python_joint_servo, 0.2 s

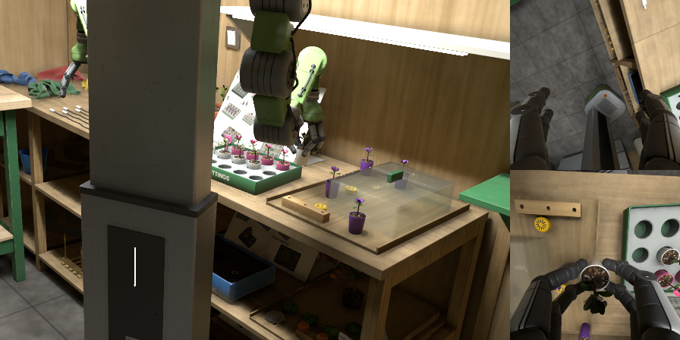R joints 1 -15 39 94 106 163 38, 426 -203 981, 0 -1 -100, 37 93 -1, 20, tips 19 -18 145, 18 18 145, -18 18 145, -18 -18 146. L joints 46 -32 91 57 113 156 -163, 333 461 1076, 0 0 -100, 64 -77 0, 126, tips 18 74 147, 18 -74 147, -18 -74 147, -18 74 147. Torso joints 839. Base. Camera -1144 -560 1473, 90 29 -33, 33 -94 8
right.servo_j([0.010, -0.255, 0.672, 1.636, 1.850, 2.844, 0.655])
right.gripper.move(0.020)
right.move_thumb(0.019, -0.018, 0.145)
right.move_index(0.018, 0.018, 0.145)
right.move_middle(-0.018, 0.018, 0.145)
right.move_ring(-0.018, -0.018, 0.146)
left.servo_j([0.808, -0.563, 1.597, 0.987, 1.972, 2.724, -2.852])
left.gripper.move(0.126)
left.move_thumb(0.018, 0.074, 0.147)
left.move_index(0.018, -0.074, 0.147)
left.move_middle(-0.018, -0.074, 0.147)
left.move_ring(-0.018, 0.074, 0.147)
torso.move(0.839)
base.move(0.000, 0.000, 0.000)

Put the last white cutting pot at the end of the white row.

right.servo_j([-0.104, -0.135, 0.561, 1.626, 1.883, 2.820, 0.786])
right.gripper.move(0.005)
right.move_thumb(0.019, -0.010, 0.142)
right.move_index(0.018, 0.004, 0.140)
right.move_middle(-0.018, 0.004, 0.140)
right.move_ring(-0.018, -0.004, 0.140)
left.servo_j([0.809, -0.563, 1.597, 0.986, 1.972, 2.725, -2.853])
